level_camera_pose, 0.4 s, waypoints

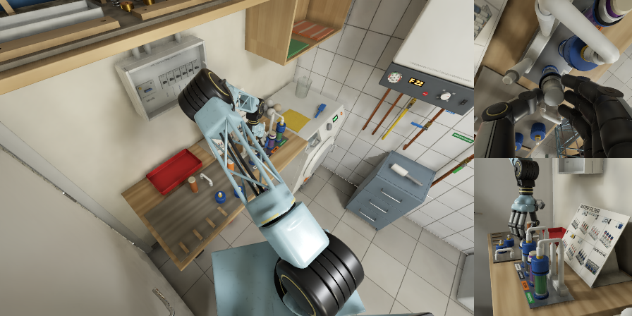R 100 885 795, 7 100 -3, 98 -8 -20, 34, tips 0 -28 176, 30 21 177, 0 29 179, -30 21 177. Camera 1045, 0 78 62, 100 0 0
R525721449507600497598492480034t500500500i500500500m500500500r500500500

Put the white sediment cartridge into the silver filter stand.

R525726449507600497598492480019t500507498i500499499m500489497
